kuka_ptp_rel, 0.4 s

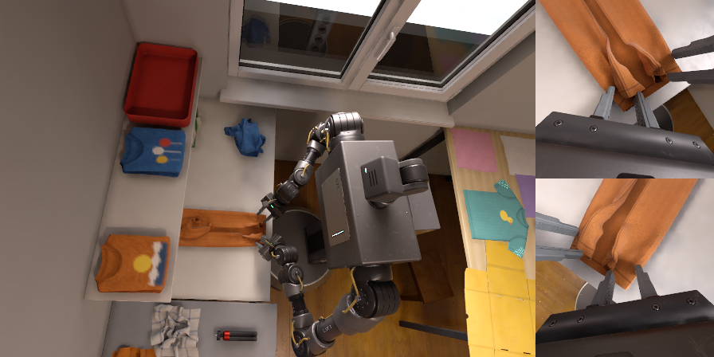R joints -13 27 -53 119 13 -58 9, 286 -94 28, 44 33 -83, 59 -80 0, 36. L joints 19 28 -85 113 0 -61 41, 300 19 28, 35 -42 -84, -76 -65 0, 36. Torso joints 831. Base. Camera 489 202 1434, -16 -32 -93, -99 8 14

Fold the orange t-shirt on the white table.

R: PTP_REL {A1 0.35, A2 0.48, A3 0.12, A4 -1.83, A5 -2.51, A6 2.39, A7 1.64}
L: PTP_REL {A1 -0.06, A2 0.01, A3 -0.64, A4 -1.88, A5 0.77, A6 2.81, A7 -1.67}
